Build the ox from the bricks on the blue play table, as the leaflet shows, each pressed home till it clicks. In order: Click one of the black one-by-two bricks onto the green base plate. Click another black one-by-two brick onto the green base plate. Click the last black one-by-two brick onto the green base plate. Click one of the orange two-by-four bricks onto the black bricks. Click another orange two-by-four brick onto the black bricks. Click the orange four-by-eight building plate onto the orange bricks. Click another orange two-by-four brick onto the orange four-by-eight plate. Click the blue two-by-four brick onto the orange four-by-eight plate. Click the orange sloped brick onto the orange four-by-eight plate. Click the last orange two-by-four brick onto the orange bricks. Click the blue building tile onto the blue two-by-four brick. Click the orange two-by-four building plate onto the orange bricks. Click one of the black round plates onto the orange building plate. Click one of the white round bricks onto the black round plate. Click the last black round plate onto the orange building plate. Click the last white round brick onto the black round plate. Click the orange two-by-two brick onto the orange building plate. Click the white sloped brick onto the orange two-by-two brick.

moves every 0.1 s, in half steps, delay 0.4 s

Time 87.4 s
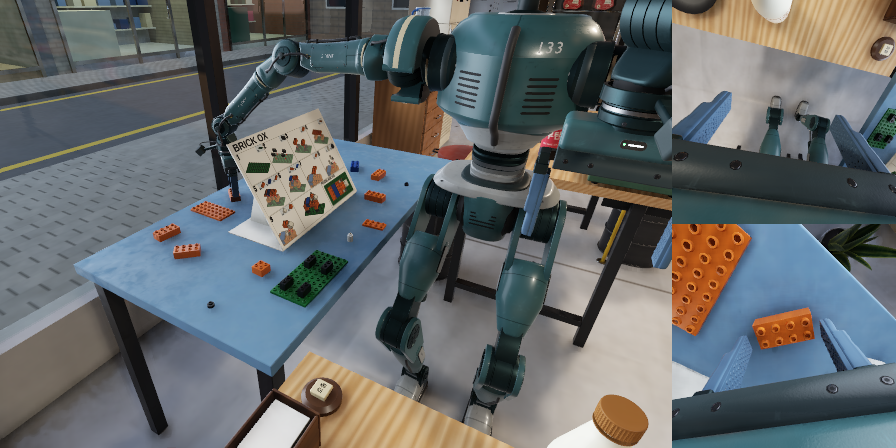C530 R419640543502600498466502594077e472540524 L565560337500600500415500553110e634536351

hold
hold
R500500500500500500460
R500500500500500500460
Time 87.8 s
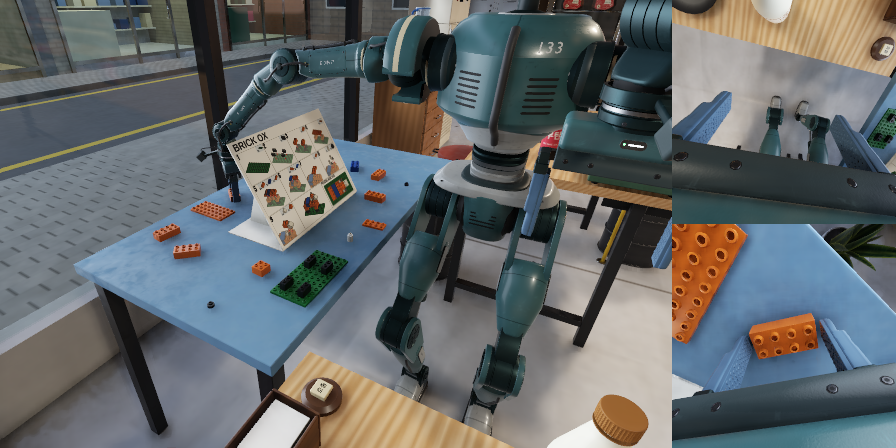C530 R419643543502600498466502594077e472542522 L565560337500600500415500553110e634536351

R500500500500500500460
R500500500500500500460
R500500500500500500490
R500500500500500500490
R500500500500500500490
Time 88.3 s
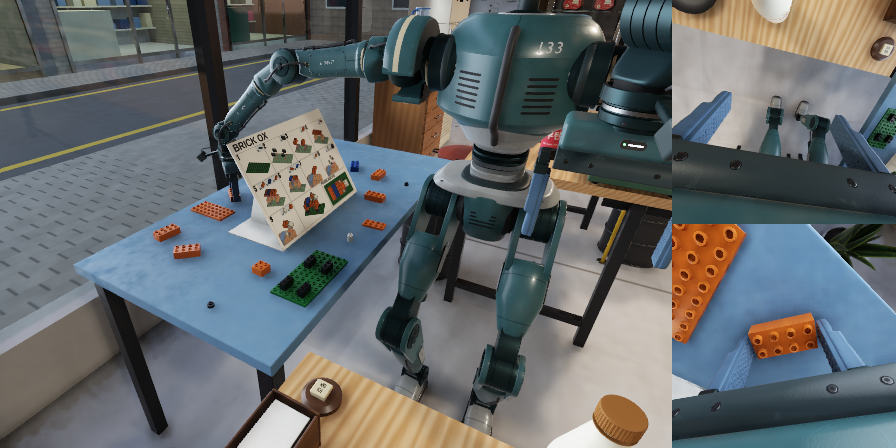C530 R419643543502600498466502594065e472542522 L565560337500600500415500553110e634536351

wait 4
R500486500
R500468500
R500444500
R500426500e527442547 Le499500498
R501412502
